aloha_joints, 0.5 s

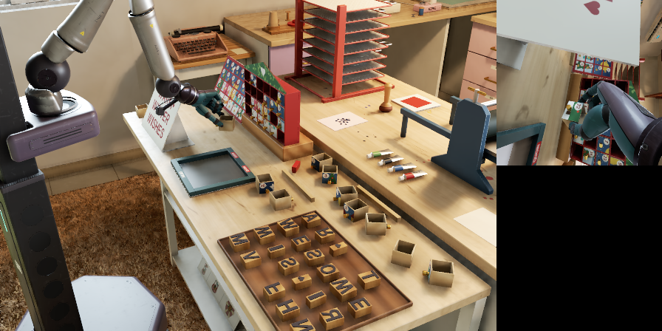R joints 24 45 5 122 -19 -41 -57, 540 -142 102, 44 -54 -72, 77 64 -1, 25, tips 15 19 124, 15 73 125, 6 45 63, -10 43 56, -22 42 51. Torso joints 746. Base. Camera -401 -1379 788, 57 67 -49, 75 -66 -3
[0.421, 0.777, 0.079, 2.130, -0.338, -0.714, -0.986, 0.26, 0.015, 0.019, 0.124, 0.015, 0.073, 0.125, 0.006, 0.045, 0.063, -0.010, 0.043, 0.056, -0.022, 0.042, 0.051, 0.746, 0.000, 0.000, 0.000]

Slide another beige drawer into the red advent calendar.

[0.550, 0.874, 0.232, 1.951, -0.867, -0.602, -0.858, 0.10, 0.015, 0.031, 0.122, 0.016, 0.062, 0.124, 0.006, 0.044, 0.063, -0.011, 0.042, 0.056, -0.021, 0.042, 0.051, 0.747, 0.000, 0.000, 0.000]
